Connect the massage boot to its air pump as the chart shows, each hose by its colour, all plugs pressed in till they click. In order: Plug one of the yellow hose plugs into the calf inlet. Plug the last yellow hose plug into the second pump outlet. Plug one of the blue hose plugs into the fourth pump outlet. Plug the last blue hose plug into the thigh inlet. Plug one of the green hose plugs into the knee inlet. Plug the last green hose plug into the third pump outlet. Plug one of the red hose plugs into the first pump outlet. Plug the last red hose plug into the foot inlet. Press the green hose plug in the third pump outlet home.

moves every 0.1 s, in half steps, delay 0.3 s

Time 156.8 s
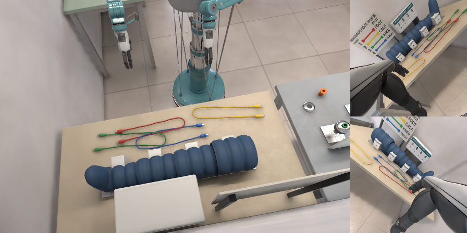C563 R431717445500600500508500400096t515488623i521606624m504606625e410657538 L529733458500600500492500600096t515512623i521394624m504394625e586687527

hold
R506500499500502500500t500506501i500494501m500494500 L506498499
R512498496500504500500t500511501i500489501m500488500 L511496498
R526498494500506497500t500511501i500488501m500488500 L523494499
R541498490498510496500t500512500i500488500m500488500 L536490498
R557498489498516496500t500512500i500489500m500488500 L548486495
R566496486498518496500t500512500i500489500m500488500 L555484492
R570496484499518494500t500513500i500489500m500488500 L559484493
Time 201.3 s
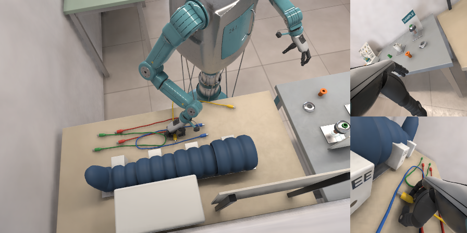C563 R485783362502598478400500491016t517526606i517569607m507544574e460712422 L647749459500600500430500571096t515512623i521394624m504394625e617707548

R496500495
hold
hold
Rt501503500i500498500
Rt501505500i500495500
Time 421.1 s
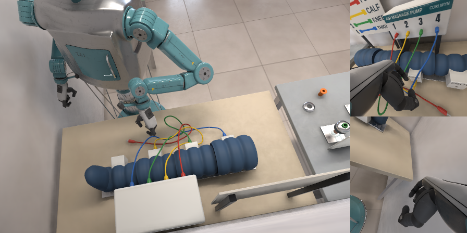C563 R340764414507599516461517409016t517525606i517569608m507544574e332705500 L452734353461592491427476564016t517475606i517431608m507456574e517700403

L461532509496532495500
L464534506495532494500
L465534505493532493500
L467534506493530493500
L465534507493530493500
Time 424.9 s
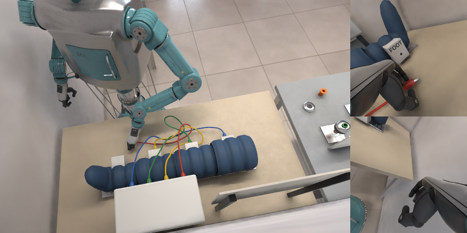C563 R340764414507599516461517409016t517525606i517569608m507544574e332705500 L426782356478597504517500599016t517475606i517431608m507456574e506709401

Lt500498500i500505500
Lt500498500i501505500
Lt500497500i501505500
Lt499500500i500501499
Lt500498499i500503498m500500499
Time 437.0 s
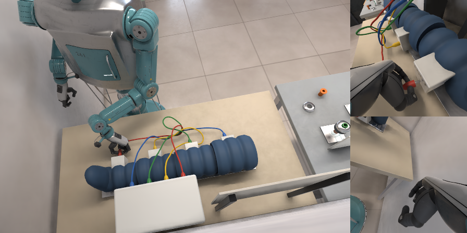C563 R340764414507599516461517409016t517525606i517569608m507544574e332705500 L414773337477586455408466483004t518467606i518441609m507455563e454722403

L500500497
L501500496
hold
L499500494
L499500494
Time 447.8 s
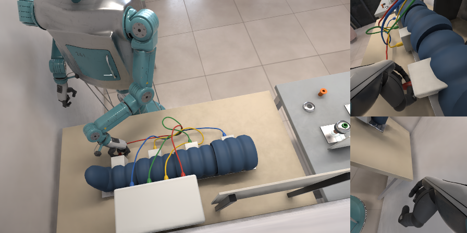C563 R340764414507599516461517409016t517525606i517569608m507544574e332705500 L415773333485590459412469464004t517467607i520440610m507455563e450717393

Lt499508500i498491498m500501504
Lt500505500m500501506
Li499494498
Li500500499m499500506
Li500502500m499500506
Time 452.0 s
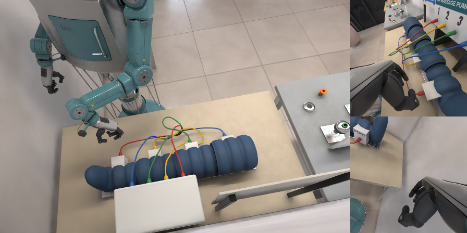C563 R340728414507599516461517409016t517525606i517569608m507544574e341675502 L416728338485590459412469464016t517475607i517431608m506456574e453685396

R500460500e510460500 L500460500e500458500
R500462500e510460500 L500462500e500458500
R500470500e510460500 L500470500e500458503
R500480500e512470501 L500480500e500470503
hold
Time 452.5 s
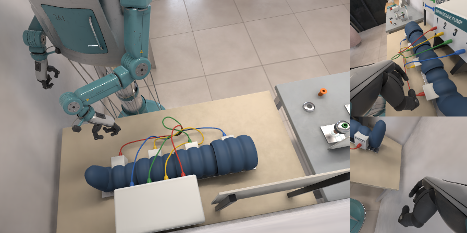C563 R340718414507599516461517409016t517525606i517569608m507544574e344665502 L416718338485590459412469464016t517475607i517431608m506456574e453674396

hold
hold
hold
hold
L506498495
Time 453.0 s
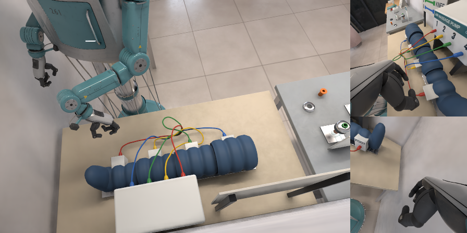C563 R340714414507599516461517409016t517525606i517569608m507544574e346659502 L416714339485590459412469464016t517475607i517431608m506456574e453668397

L514496488500502497500
L527494475498504496500
L540490464499506494500
L551488455499506492500
L557488450497508490500
L561488445497508490500
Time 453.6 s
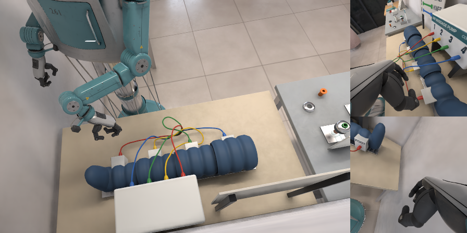C563 R340714414507599516461517409016t517525606i517569608m507544574e346659502 L420713335486590459411470466016t517475607i517431608m506456574e454667395

L562488443497508490500e538482468
L561490445497508490500
L561492448497508490500
L561490448497508490500
L560486447497508490500
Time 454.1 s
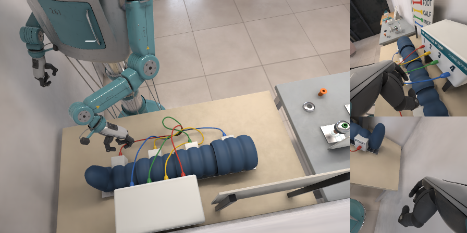C563 R340714414507599516461517409016t517525606i517569608m507544574e346659502 L434710322490590458407477472016t517475607i517431608m506456574e463664388

L560488447499508492500
L560490447499508492500
L555492453496506492500
L548492460496506492500e523482482
L532494471
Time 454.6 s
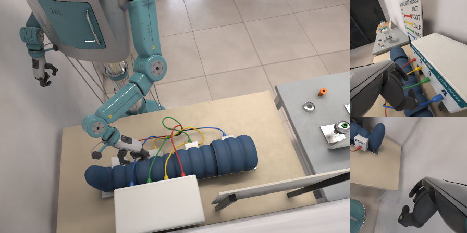C563 R340714414507599516461517409016t517525606i517569608m507544574e346659502 L452708306495590457403485481016t517475607i517431608m506456574e470659382

L520494482500502497500
L507498493
hold
L500500500
hold
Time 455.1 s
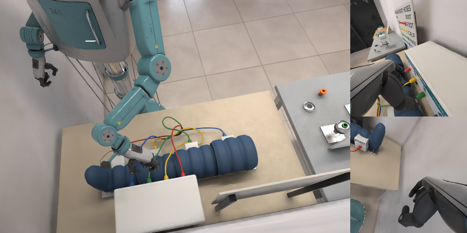C563 R340714414507599516461517409016t517525606i517569608m507544574e346659502 L461706298497590456402489484016t517475607i517431608m506456574e474655377

R500502500 L500502500
R500510500e512510501 L498512499e487522511
R500526500e520526499 L497526500e472548519
R500542500e520540499 L499542502500500500500e464564523
R500550500e518544498 L500552500e461566524
R500552500e516544499 L500554500e462562519
R500548500e516542499 L500548500e466558517
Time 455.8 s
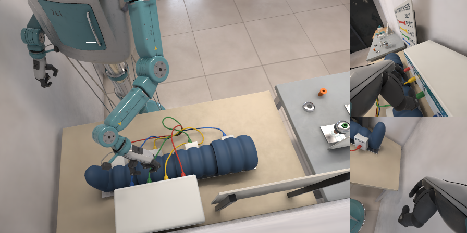C563 R340716414507599516461517409016t517525606i517569608m507544574e348661502 L461708297497589455402489485016t517475607i517431608m506456574e471660379

R500542500e513542499 L500542500e467554516
R500530500e513540499 L500530500e465552515
R500514500 Le466534513
hold
hold
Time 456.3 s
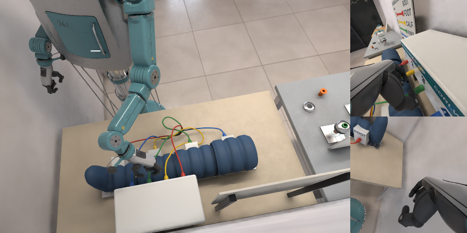C563 R340729414507599516461517409016t517525606i517569608m507544574e352673501 L461721298497590456402489485016t517475607i517431608m506456574e462676384

hold
L500502500
hold
R500500500 L500502500
L500504497
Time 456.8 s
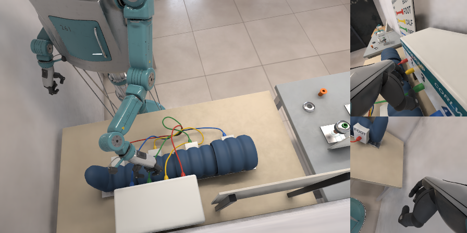C563 R340732414507599516461517409016t517525606i517569608m507544574e353676501 L461723298497589455402489485016t517475607i517431608m506456574e458680386

L501510496e510496493
L500514493
L500518493
L497520490
L497520490
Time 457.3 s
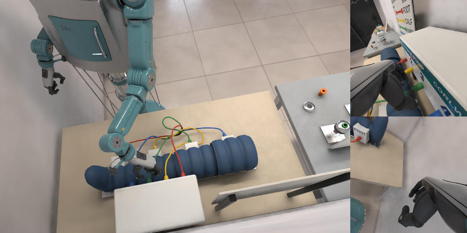C563 R340732414507599516461517409016t517525606i517569608m507544574e353676501 L461725297497589455402489485016t517475607i517431608m506456574e458680385

L500520490
L501520491
L501516491
L499510494
L500506497
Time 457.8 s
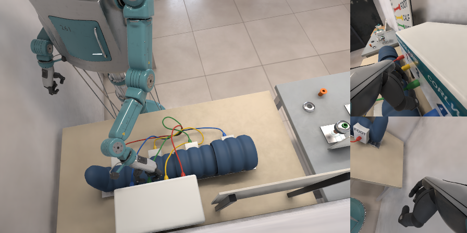C563 R340732414507599516461517409016t517525606i517569608m507544574e353676501 L461730295497589455402490485016t517475607i517431608m506456574e457678382

hold
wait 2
L500500497t500495500i501505500
hold
Li501505500
Li500505500
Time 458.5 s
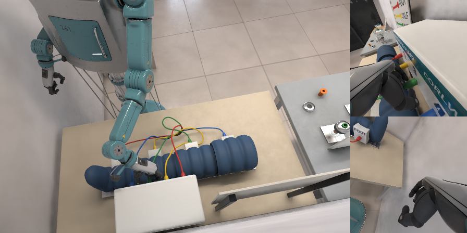C563 R340732414507599516461517409016t517525606i517569608m507544574e353676501 L461732293497589455402489485016t517475607i517431608m506456574e457676380

Lt500499500i500505500
Lt500498500i500505500
Lt500497499i500500499
Lt500496499
Lt501498498i501505497
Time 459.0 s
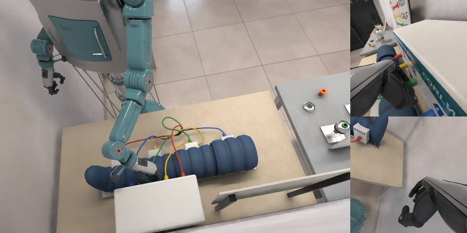C563 R340732414507599516461517409016t517525606i517569608m507544574e353676501 L461732293497589455402489485008t517470607i518438608m506456574e457676380

Lt501492496i502512495m500500498
Lt502486492i504518490m500500497
Lt502484491i504518490m500500497
L498498499t502483491m500500497
Lm500500497
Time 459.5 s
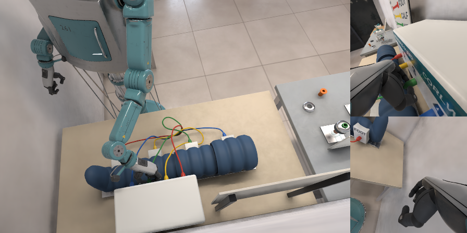C563 R340732414507599516461517409016t517525606i517569608m507544574e353676501 L461733293497589455402489485005t518468606i518439607m506456573e457676380

Lm500500497
Lm500500497
Lt502483490i504519489m500500497
L501500496t502482489i504520488m500500497
L500500493m501500497
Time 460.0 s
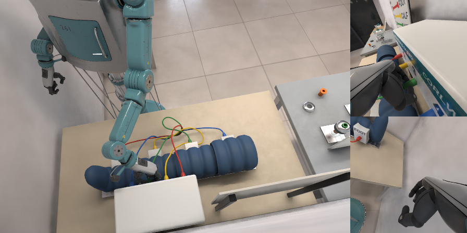C563 R340732414507599516461517409016t517525606i517569608m507544574e353676501 L461732293497589455402489485003t518467606i518440608m506456568e457676380

L501498491t502481489
L503498490i504520487m500499498
L502498487
L502500487498498499500
L503500485
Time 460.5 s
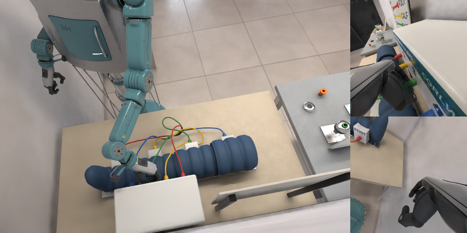C563 R340732415507599516461517409016t517525606i517569608m507544574e353676501 L461732293497590456402489485003t517466606i518440608m507456564e456676379

hold
L504498483
L504498481
hold
L504500481
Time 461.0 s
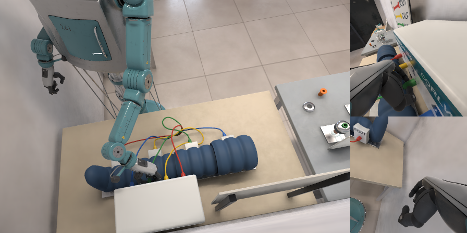C563 R340732415507599516461517409016t517525606i517569608m507544574e353676501 L461733293498589455402490483003t516466606i518440608m506455563e456675379

L504500481
L503500478
hold
hold
L501504496500500500500
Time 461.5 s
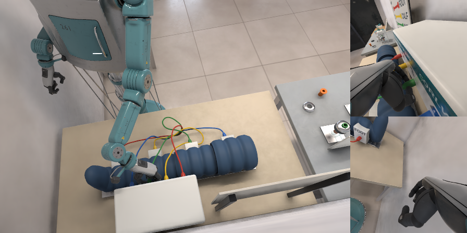C563 R340732415507599515461517409016t517525606i517569608m507544574e353676501 L461733292498589455402490483003t515466605i518440608m506455563e456674378

hold
hold
hold
hold
hold
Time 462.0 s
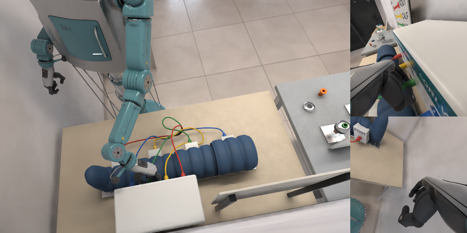C563 R340732414507599516461517409016t517525606i517569608m507544574e353676501 L461733292499589455402490483003t515466605i518440608m506455563e456674378

L501502491
L501502488
L502500484
hold
L503498482
L502498480
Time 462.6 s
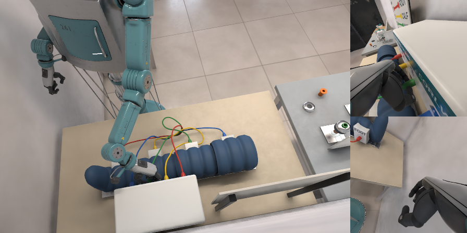C563 R340732415507599516461517409016t517525606i517569608m507544574e353676501 L461733292499589455402490483003t515466605i518440608m506455563e456674378

L503496478
L503496478
L505496476
hold
L505496476
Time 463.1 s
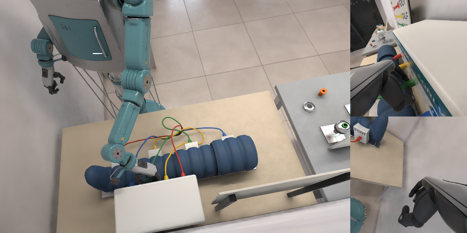C563 R340732415507599515461517409016t517525606i517569608m507544574e353676501 L461733292499590456402490482003t514466605i518440608m506455563e455673377

L504496473
hold
hold
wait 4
L504498481
L502498487
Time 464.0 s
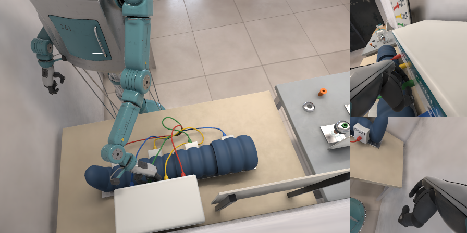C563 R340732415507599515461517409016t517525606i517569608m507544574e353676501 L461732291499590456402490482003t513466605i518440608m506455563e455672376

L501498491
L500498493
L499498494
L500498497t505486493i503516491
Lt501495498i501506498
Lt499500500i499500500
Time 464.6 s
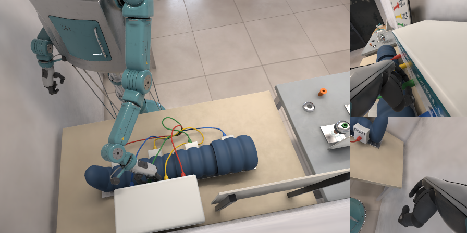C563 R340732414507599516461517409016t517525606i517569608m507544574e353676501 L461732291499589455402490483003t513466605i518440608m506455563e456674377

Lt500502500i500499500
Lt500502500
hold
Lt500503500i500499499
Lt501508501i499493499m500501504
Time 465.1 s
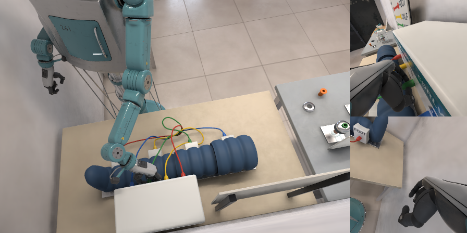C563 R340732414507599516461517409016t517525606i517569608m507544574e353676501 L461732291499589455402490483005t513467606i518438609m506455563e456674378

Lt502509501i498492499m500501506
Lt503504500i499494499m500500506
Li500499500m500500506
Lm500500506
Lt501499500
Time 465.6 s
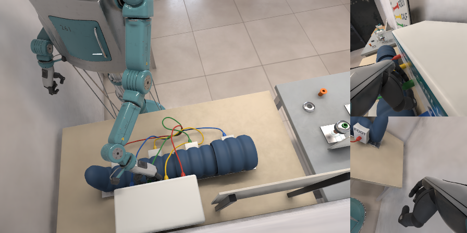C563 R340732414507599516461517409016t517525606i517569608m507544574e353676501 L461732291499589455402490483015t514475606i517432608m506456566e456674378

hold
Lm500500502
hold
L500496503m500500502
L501488506
L500474510
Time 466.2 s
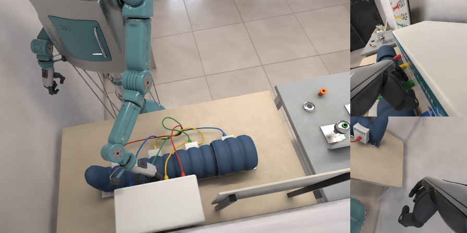C563 R340732414507599516461517409016t517525606i517569608m507544574e353676501 L461732291499589455402490483016t517475606i517431608m506457573e456674378

L498460513
L497454522502500501500m500500499
L496454529502502501500
L495458538503502502500
L493464544503504502500
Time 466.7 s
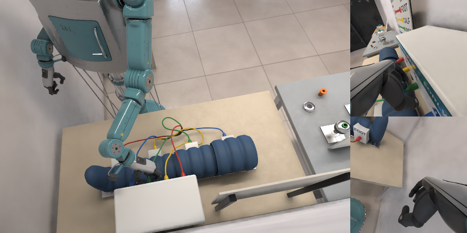C563 R340732414507599516461517409016t517525606i517569608m507544574e353676501 L461725294498589455402490483015t517474606i517431608m506457575e457676381

L490468552503504502500
L490470556505504503500
L490472556505504503500e513518534
L490472556505504503500
L490472556505504503500
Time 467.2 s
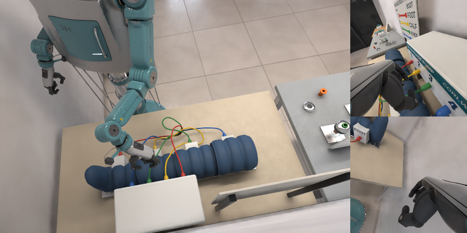C563 R340732414507599516461517409016t517525606i517569608m507544574e353676501 L459715306495590458402488486015t517474606i517431608m506457574e459683389

L490472556505504503500
L488472555505504503500
L489470554505504503500e469512537
L493474549505504503500e448510542
L493480541505504503500e449506537
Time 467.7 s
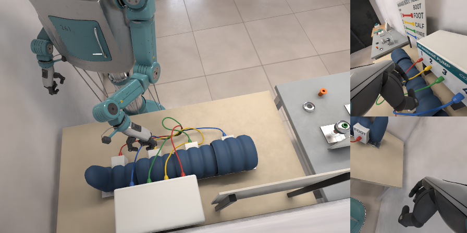C563 R340732414507599516461517409016t517525606i517569608m507544574e353676501 L457707321490592461402485489015t517474606i517431608m506457574e461687399

L496488527
L498494513e483500510
hold
hold
hold
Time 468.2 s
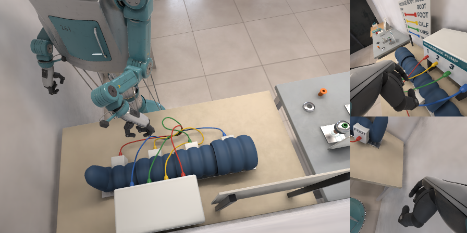C563 R340732414507599516461517409016t517525606i517569608m507544574e353676501 L455702332486592464402483492015t517474606i517431608m506457574e453689408

hold
hold
hold
hold
hold
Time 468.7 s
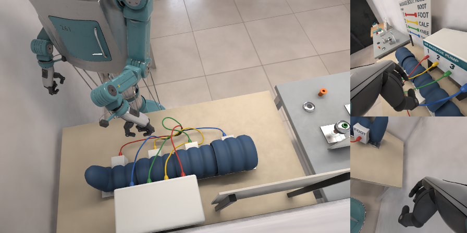C563 R340732414507599516461517409016t517525606i517569608m507544574e353676501 L455702332487593465402483492015t517474606i517431608m506457574e451689408

hold
hold
hold
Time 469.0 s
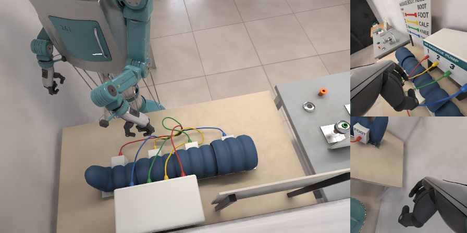C563 R340732414507599516461517409016t517525606i517569608m507544574e353676501 L455702332487593465402483492015t517474606i517431608m506457574e451689408

hold
hold
hold
hold
hold
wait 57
done
